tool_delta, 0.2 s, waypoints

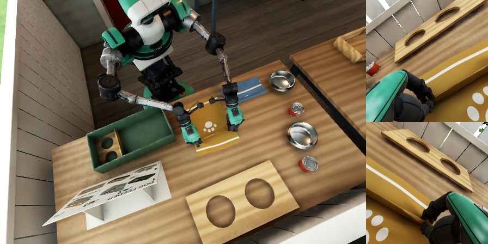R -13 919 323, 15 99 -2, 36 -8 -93, 0, tips 17 45 121, 23 57 125, 6 56 123, -10 43 56, -22 42 51. L 164 918 392, -7 99 -12, -36 8 93, 0, tips 16 -45 122, 24 -57 125, 6 -56 124, -10 -43 56, -22 -42 51. Base. Camera 1733, -9 90 43, 100 10 0

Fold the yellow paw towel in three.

R501496488t501515493i498489496m499494497r501500500l501499501 L501503488499500500500t500496499i499505498m500503499r500500500l501500500 B500500500
